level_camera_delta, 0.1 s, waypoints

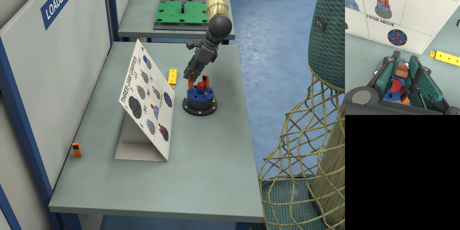R 72 788 1220, -43 90 3, 6 0 100, 20. Base. Camera 944, 0 63 77, 100 0 0

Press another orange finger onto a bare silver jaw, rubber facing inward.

R501499500500499500480
